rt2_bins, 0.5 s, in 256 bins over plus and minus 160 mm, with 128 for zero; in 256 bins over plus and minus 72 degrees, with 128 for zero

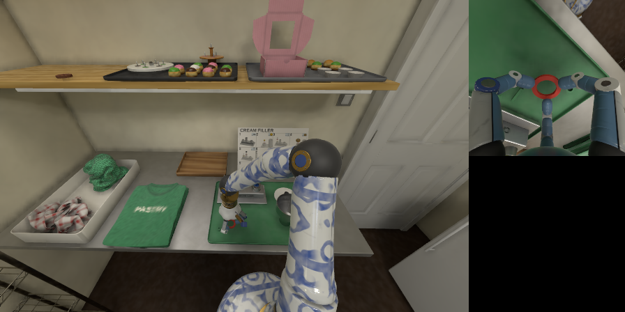R 435 89 31, 0 0 -100, 4 100 0, 40, tips 0 -29 132, 24 14 132, -23 14 132. Base. Camera 26 137 721, 79 -13 -60, -16 -99 0

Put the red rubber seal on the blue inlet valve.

0 162 94 211 128 128 135 209 128 129 128 127 127 127 129 127 127 128 128 128
